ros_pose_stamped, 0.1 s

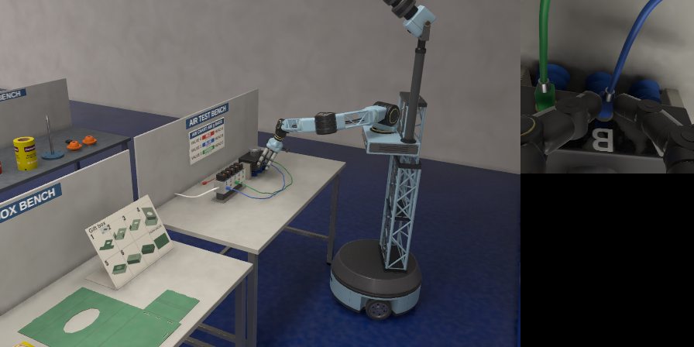R 782 -50 100, 39 -7 -92, 20 98 1, 9, tips 0 -17 175, 30 95 176, 0 15 177, -30 95 176. Base. Camera 534 3015 1247, 9 -92 -37, -99 -10 2
pose: {position: {x: 0.7817, y: -0.0499, z: 0.1004}, orientation: {x: 0.102, y: 0.974, z: -0.016, w: 0.201}}
gripper: {position: 0.0088}
thumb: {thumb_x: 0.0000, thumb_y: -0.0168, thumb_z: 0.1745}
index: {index_x: 0.0303, index_y: 0.0949, index_z: 0.1764}
middle: {middle_x: 0.0000, middle_y: 0.0153, middle_z: 0.1774}
ring: {ring_x: -0.0303, ring_y: 0.0947, ring_z: 0.1759}
base: {forward: 0.0000, left: 0.0000, turn_left: 0.000}

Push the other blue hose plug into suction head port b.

pose: {position: {x: 0.7809, y: -0.0499, z: 0.1012}, orientation: {x: 0.102, y: 0.974, z: -0.016, w: 0.201}}
gripper: {position: 0.0000}
thumb: {thumb_x: 0.0000, thumb_y: -0.0018, thumb_z: 0.1685}
index: {index_x: 0.0303, index_y: 0.0944, index_z: 0.1764}
middle: {middle_x: 0.0000, middle_y: -0.0087, middle_z: 0.1664}
ring: {ring_x: -0.0303, ring_y: 0.0948, ring_z: 0.1758}
